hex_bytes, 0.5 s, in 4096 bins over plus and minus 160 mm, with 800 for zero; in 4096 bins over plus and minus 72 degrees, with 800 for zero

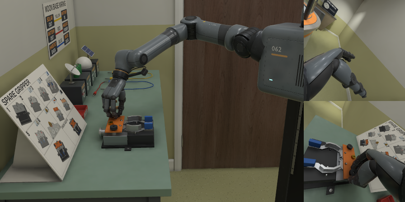R -147 497 1225, 0 100 0, -51 0 -86, 21, tips 17 24 123, 25 62 124, 6 62 124, -13 40 66. L 413 275 680, -98 21 5, 5 -3 100, 96, tips 17 13 122, 29 -106 123, 6 -107 125, -18 -107 121. Camera 1396, -1 34 94, 100 2 0

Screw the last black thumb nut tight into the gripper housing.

7FE7FB802802805A3EF4880A8627E37F37BF7EC8007D67EE7FF8017D3800800800800800800000800800800800800800800800800800800800
